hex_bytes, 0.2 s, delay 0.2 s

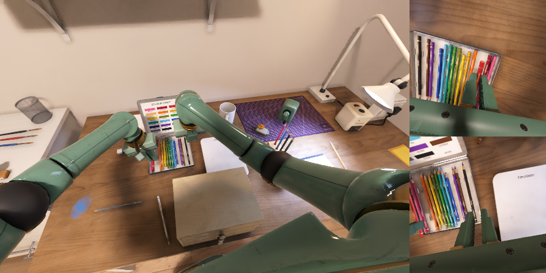R -53 503 410, -5 97 23, 97 0 22, 12. L -212 572 366, 19 98 4, -96 19 -22, 6. Base. Head -22 50. Camera 626, 0 77 64, 100 0 0

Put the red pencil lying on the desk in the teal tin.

800800800800800800E308008068A5800800800FEF800800800800800
